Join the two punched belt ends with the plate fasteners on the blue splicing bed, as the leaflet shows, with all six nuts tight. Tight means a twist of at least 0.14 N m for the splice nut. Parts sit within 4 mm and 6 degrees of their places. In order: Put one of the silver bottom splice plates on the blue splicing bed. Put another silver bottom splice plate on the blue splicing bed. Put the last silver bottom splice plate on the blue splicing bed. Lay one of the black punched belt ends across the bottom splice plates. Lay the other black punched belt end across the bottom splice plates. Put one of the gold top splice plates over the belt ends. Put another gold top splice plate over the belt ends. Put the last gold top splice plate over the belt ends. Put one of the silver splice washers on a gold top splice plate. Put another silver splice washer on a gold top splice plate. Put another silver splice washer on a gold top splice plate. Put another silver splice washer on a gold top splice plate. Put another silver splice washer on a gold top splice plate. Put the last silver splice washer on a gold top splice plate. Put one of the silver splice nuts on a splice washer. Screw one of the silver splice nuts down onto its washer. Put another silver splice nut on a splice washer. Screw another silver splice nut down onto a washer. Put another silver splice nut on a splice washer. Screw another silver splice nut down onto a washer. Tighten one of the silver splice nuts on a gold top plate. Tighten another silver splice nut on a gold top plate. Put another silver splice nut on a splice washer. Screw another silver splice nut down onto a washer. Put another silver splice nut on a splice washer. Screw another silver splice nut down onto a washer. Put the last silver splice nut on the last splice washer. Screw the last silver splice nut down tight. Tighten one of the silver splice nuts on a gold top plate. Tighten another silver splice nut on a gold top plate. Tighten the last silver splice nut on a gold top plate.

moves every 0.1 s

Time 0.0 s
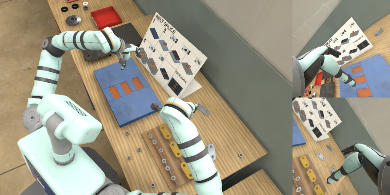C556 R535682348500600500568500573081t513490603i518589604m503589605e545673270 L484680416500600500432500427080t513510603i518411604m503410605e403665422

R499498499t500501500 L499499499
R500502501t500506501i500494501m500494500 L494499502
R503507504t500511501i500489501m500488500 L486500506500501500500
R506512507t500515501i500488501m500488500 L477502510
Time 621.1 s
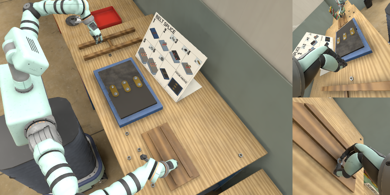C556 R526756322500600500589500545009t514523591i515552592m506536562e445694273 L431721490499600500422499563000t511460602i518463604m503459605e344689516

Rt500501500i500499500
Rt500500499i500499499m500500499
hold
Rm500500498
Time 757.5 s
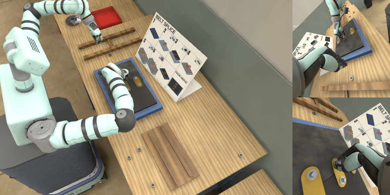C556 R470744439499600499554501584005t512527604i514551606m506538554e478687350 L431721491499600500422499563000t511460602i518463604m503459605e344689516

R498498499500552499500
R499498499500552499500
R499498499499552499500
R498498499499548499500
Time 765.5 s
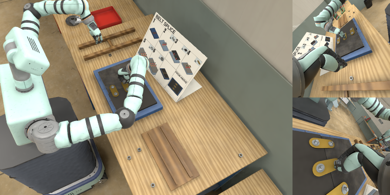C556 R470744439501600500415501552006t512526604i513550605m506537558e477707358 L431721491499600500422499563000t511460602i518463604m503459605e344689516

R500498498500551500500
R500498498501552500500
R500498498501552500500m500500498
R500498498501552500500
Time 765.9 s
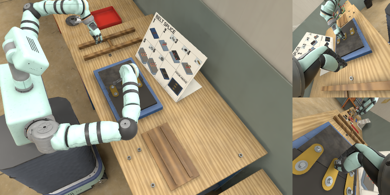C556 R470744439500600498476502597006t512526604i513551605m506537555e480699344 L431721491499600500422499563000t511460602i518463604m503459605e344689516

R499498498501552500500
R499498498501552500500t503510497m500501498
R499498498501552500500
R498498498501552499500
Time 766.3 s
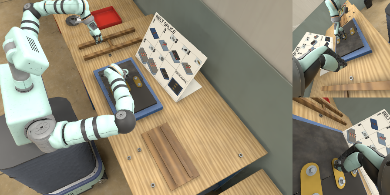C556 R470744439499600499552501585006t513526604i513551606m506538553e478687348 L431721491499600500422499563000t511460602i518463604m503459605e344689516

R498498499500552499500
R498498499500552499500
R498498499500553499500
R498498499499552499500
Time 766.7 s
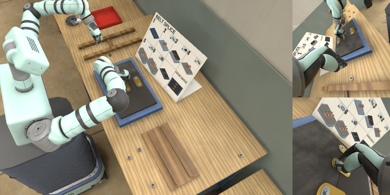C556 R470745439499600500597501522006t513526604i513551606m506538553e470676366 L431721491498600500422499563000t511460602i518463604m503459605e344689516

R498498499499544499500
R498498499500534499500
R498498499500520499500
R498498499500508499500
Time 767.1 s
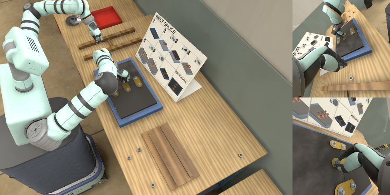C556 R470745439500600500596500472006t513527604i513551606m506538553e461670378 L431721491499600500422499563000t511460602i518463604m503459605e344689516

R498498499500502500500
hold
Rt501508498i501488497
Rt501504499i501495499
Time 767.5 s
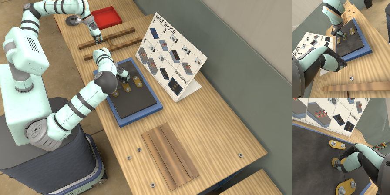C556 R470744439500600500595500470006t513527604i513551606m506538553e460670379 L431721491499600500422499563000t511460602i518463604m503459605e344689516

R498499499t500499500i501500500
Ri500501499
Rt500498500i500501499
Rt500497500i500501499
Rt500495500i500503500
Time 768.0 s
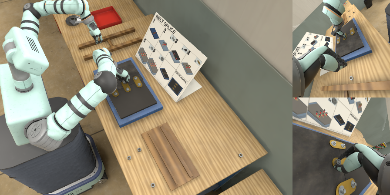C556 R470745439500600500595500470010t513524604i513555605m506538553e460670379 L431721491499600500422499563000t511460602i518463604m503459605e344689516

Rt500493500i500508500m500499504
Rm500498506
Ri500504500m500498506
Rm500500506
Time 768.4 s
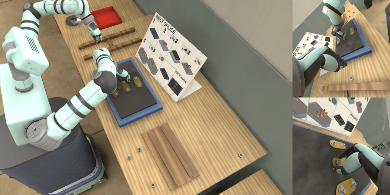C556 R470745439500600500595500470018t513518604i513562605m506536558e460670379 L431721491499600500422499563000t511460602i518463604m503459605e344689516

R500498498500491500500
R500498498500479500500
R500498498500467500500
R499499498500456500500
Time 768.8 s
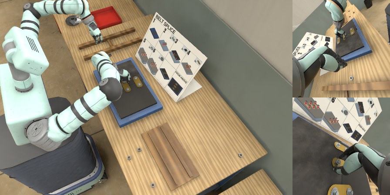C556 R470744439500600499600500509019t513518604i513561605m506537562e466672372 L431721491499600500422499563000t511460602i518463604m503459605e344689516

R499499499501450501500
R500498499501448501500
R500499498501448500500
R500499498501448500500
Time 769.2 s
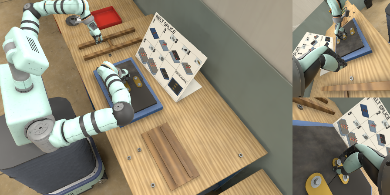C556 R469745439500600499564501577019t513518604i513561605m506537562e477684353 L431721491499600500422499563000t511460602i518463604m503459605e344689516

R500499498501448501500
R500499499501448501500
R501498499501449501500
R501498499501449501500
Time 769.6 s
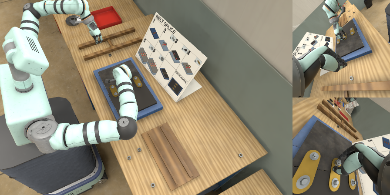C556 R470744438501600499491501600019t513518604i513561605m506537562e480694343 L431721491499600500422499563000t511460602i518463604m503459605e344689516

R500499500500448501500
R499499500500448501500
R498498500500448501500
R498498500500448501500
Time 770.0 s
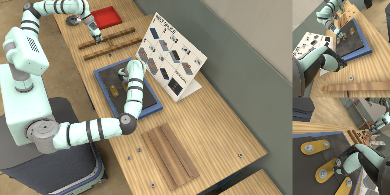C556 R470744439501600500422501563019t513518604i513561605m506537562e479704352 L431721491499600500422499563000t511460602i518463604m503459605e344689516

R499498499500455501500
R499498499500465501500
R499499499499479500500
hold
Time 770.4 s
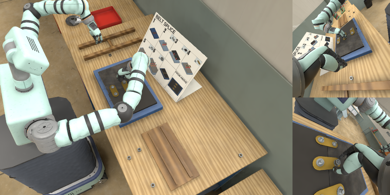C556 R470744439500600500403500523019t513518604i513561605m506537562e475705366 L431721491499600500422499563000t511460602i518463604m503459605e344689516

hold
R499498498500500500500
hold
hold
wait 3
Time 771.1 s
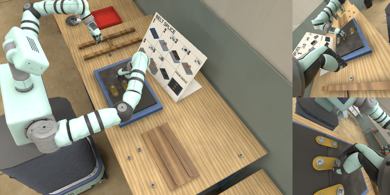C556 R470744439500600500403500523019t513518604i513561605m506537562e474705367 L431721491499600500422499563000t511460602i518463604m503459605e344689516

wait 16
Rt500504501i500495500
hold
Ri500495500
Rt500505500i500495500
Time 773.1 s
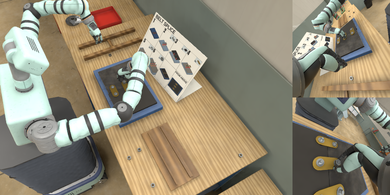C556 R470744439500600500403500523013t513522605i513556606m506537562e474705367 L431721491499600500422499563000t511460602i518463604m503459605e344689516

Rt500505500i500495500
Rt500505500i500494500
Rt499505500i500494500
Rt500502500i500498500
Rt500505498i501495498
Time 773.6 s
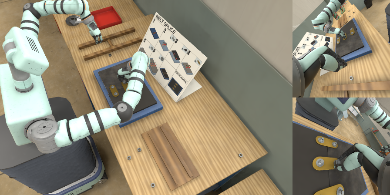C556 R470744439500600500403500523006t513526605i513552606m506537562e474705367 L431721491499600500422499563000t511460602i518463604m503459605e344689516

Rt501509497i502491497m500500498
Rt501512496i502488496m500500497
hold
R499498498500504500500i501488496m500500497
R499499498500516500500
R499499498500529500500m500500497
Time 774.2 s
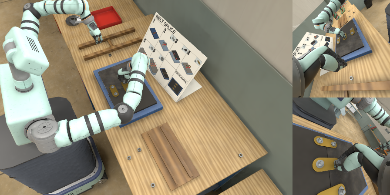C556 R470744439500600500404500529005t513527604i513551605m506537558e476705364 L431721491499600500422499563000t511460602i518463604m503459605e344689516

R499498498500541500500
R500499498501548500500
R500499499501551499500m500500498
R500498499501552500500
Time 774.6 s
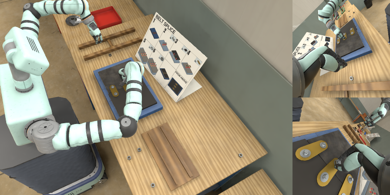C556 R470745439501600499441501581005t512527604i513551605m506537556e480703348 L431721491499600500422499563000t511460602i518463604m503459605e344689516

R499498498501552500500
R499499498501552500500m500500498
R499499498501551500500
R499498499501552500500
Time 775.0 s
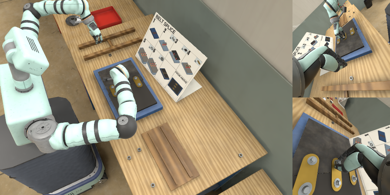C556 R470745439500600499525501597005t512527604i513551605m506537553e479691344 L431721491499600500422499563000t511460602i518463604m503459605e344689516

R499498499500552500500
R499498499500552499500
R499498499500553499500t504511497
R499498499500553499500
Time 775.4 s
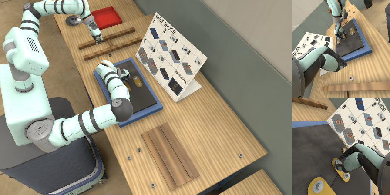C556 R470745439499600500587501550005t512527604i513551605m506537553e475681358 L431721491499600500422499563000t511460602i518463604m503459605e344689516

R499498499499552499500
R499498499499548499500
R499498499499539498500
R499497499499527499500
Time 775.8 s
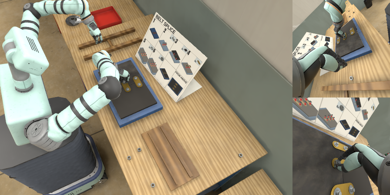C556 R470745439500600500598500482005t513527604i513551605m506537553e463672375 L431721491499600500422499563000t511460602i518463604m503459605e344689516

R499498499499514499500
hold
hold
hold
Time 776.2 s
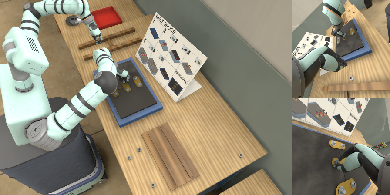C556 R470744439500600500595500470005t514527604i513551605m506537553e461670379 L431721491499600500422499563000t511460602i518463604m503459605e344689516

Rt501508498i501492498
Rt500502499i500498499
Rt500499500i500501500
R500499498t500499500i500501500
Rt500498500i500502500
Rt500498500i500502500
Rt500494500i500506500m500500502
Rt500493500i500507500m500500503
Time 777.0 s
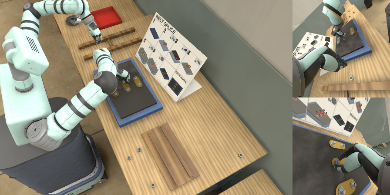C556 R470745439500600499595499470011t513523605i513555606m506537553e461670379 L431721491499600500422499563000t511460602i518463604m503459605e344689516

Rt500495500m500500505
Rm499500505
Rm499500505
Rm500499504
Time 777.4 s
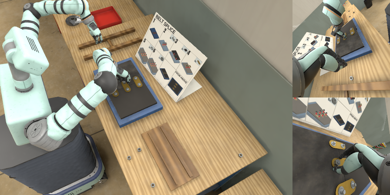C556 R470745439500600499595499470019t513518605i513561606m505537559e461670379 L431721491499600500422499563000t511460602i518463604m503459605e344689516

R499498499501497500500m500500502
R499499499501487500500m500500502
R499499498500474500500
R500499498500461501500
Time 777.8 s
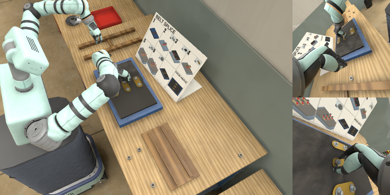C556 R470745439500600500600500491019t513518605i513561606m505537562e464672374 L431721491499600500422499563000t511460602i518463604m503459605e344689516

R500499498500453501500
R500499498500449500500
R500499498501448500500
R499499499501449500500
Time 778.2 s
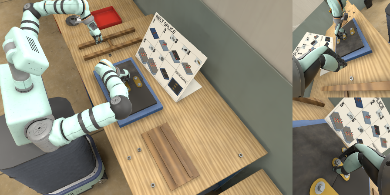C556 R470745439500600499579501562019t513518605i513561606m505537562e476683355 L431721491499600500422499563000t511460602i518463604m503459605e344689516

R499499499501449500500
R500499499500448501500
R501499498500448501500
R501499498501448501500
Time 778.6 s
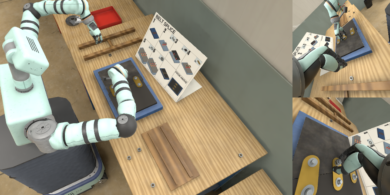C556 R470745438501600498512502599019t513518605i513561606m505537562e480693344 L431721491499600500422499563000t511460602i518463604m503459605e344689516

R500498499501448501500
R499498500501448502500
R499498500500448502500
R499498500500448501500
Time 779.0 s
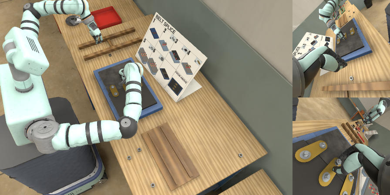C556 R470745438501600499438501578019t513518605i513561606m505537562e479704350 L431721491499600500422499563000t511460602i518463604m503459605e344689516

R498498500500450501500
R498498499500459501500
R498498499500470500500
R498499499499484500500
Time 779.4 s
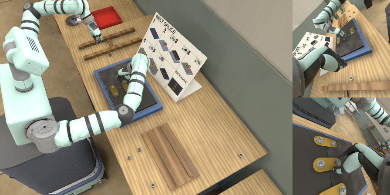C556 R470745439500600501404500527019t513518605i513561606m505537562e475705365 L431721491499600500422499563000t511460602i518463604m503459605e344689516

hold
hold
hold
hold
hold
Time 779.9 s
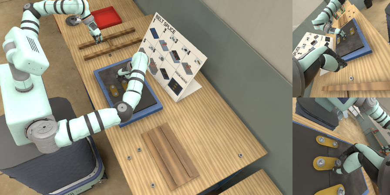C556 R470745439500600500403500523019t513518605i513561606m505537562e474705367 L431721491499600500422499563000t511460602i518463604m503459605e344689516

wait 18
Rt500503500i500496500
Rt500505500i500494500
Ri500494500
Rt499505500i500494500
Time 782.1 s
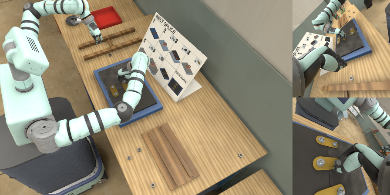C556 R470745439500600500403500523012t513522605i513556606m505537562e474705367 L431721491499600500422499563000t511460602i518463604m503459605e344689516

Rt499505500i500494500
Ri500494500
Rt500505500i501493500
Rt500501500i500496499
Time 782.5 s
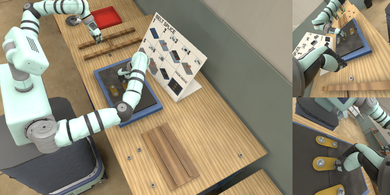C556 R470745439500600500403500523007t513525605i513552607m505537562e474705367 L431721491499600500422499563000t511460602i518463604m503459605e344689516

R500499498t500505498i501492497m500500499
Rt501509497i502489496m500500497
R500499498501502500500t501512496i502487495
R500498498501512500500t501511497m500500497
R500498498500524500500t501510497m500500497
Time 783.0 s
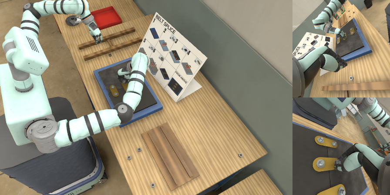C556 R470745439500600500405500531005t512526604i513551606m505537559e475706364 L431721491499600500422499563000t511460602i518463604m503459605e344689516

R500498498500538500500i502488496
R500498498500548500500m500500497
R500498498500551500500
R500498498501552500500
